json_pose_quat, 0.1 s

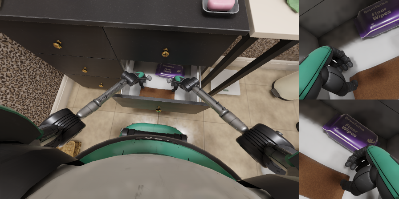R 473 -103 447, -19 21 -96, 98 -1 -19, 32, tips 15 24 124, 21 70 125, 4 70 125, -12 71 122, -28 73 109. L 478 99 448, -18 -20 -96, -98 0 18, 32, tips 15 -24 124, 21 -70 125, 4 -71 125, -13 -71 122, -27 -73 110. Base. Head 6 60. Camera 159 7 1170, 28 5 -96, 10 -99 -2
{"right": {"position": [0.473, -0.103, 0.447], "rotation": [0.141, -0.709, -0.691, -0.005], "gripper": 0.032, "thumb": [0.015, 0.024, 0.124], "index": [0.021, 0.070, 0.125], "middle": [0.004, 0.070, 0.125], "ring": [-0.012, 0.071, 0.122], "little": [-0.028, 0.073, 0.109]}, "left": {"position": [0.478, 0.099, 0.448], "rotation": [0.136, 0.707, -0.694, 0.006], "gripper": 0.032, "thumb": [0.015, -0.024, 0.124], "index": [0.021, -0.070, 0.125], "middle": [0.004, -0.071, 0.125], "ring": [-0.013, -0.071, 0.122], "little": [-0.027, -0.073, 0.110]}, "base": [0.000, 0.000, 0.000], "head": [0.105, 1.047]}

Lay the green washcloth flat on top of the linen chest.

{"right": {"position": [0.468, -0.107, 0.468], "rotation": [0.139, -0.709, -0.692, -0.008], "gripper": 0.035, "thumb": [0.015, 0.022, 0.124], "index": [0.021, 0.072, 0.125], "middle": [0.004, 0.072, 0.125], "ring": [-0.012, 0.072, 0.122], "little": [-0.028, 0.074, 0.109]}, "left": {"position": [0.474, 0.103, 0.470], "rotation": [0.133, 0.707, -0.695, 0.008], "gripper": 0.035, "thumb": [0.015, -0.022, 0.124], "index": [0.021, -0.071, 0.125], "ring": [-0.013, -0.072, 0.122], "little": [-0.027, -0.075, 0.109]}}
